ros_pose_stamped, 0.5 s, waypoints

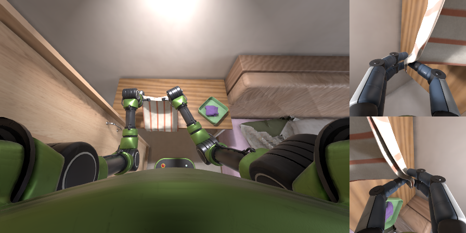R 607 -1 1014, 76 -1 -65, 65 0 76, 0, tips 0 -6 141, 12 7 144, -12 6 144. L 608 244 1008, 76 -1 -65, -65 1 -76, 0, tips 0 5 141, 12 -8 144, -12 -7 144. Base. Head 0 66. Camera 93 1 1789, 40 0 -91, 0 -100 0
right_pose: {position: {x: 0.6072, y: -0.0013, z: 1.0143}, orientation: {x: 0.645, y: 0.639, z: 0.295, w: 0.299}}
right_gripper: {position: 0.0000}
right_thumb: {thumb_x: 0.0000, thumb_y: -0.0058, thumb_z: 0.1414}
right_index: {index_x: 0.0115, index_y: 0.0067, index_z: 0.1441}
right_middle: {middle_x: -0.0115, middle_y: 0.0064, middle_z: 0.1441}
left_pose: {position: {x: 0.6079, y: 0.2441, z: 1.0082}, orientation: {x: -0.639, y: 0.644, z: -0.299, w: 0.297}}
left_gripper: {position: 0.0000}
left_thumb: {thumb_x: 0.0000, thumb_y: 0.0051, thumb_z: 0.1412}
left_index: {index_x: 0.0115, index_y: -0.0075, index_z: 0.1443}
left_middle: {middle_x: -0.0115, middle_y: -0.0073, middle_z: 0.1443}
base: {forward: 0.0000, left: 0.0000, turn_left: 0.000}
head: {pan: 0.000, tilt: 1.152}

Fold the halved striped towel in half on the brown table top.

right_pose: {position: {x: 0.6340, y: -0.0017, z: 0.9924}, orientation: {x: 0.652, y: 0.644, z: 0.283, w: 0.284}}
right_thumb: {thumb_x: 0.0000, thumb_y: 0.0092, thumb_z: 0.1333}
right_index: {index_x: 0.0115, index_y: -0.0047, index_z: 0.1385}
right_middle: {middle_x: -0.0115, middle_y: -0.0065, middle_z: 0.1381}
left_pose: {position: {x: 0.6363, y: 0.2449, z: 0.9851}, orientation: {x: -0.645, y: 0.651, z: -0.284, w: 0.284}}
left_thumb: {thumb_x: 0.0000, thumb_y: -0.0097, thumb_z: 0.1333}
left_index: {index_x: 0.0115, index_y: 0.0054, index_z: 0.1382}
left_middle: {middle_x: -0.0115, middle_y: 0.0055, middle_z: 0.1381}
base: {forward: -0.0002, left: 0.0000, turn_left: 0.000}
head: {pan: 0.001, tilt: 1.151}
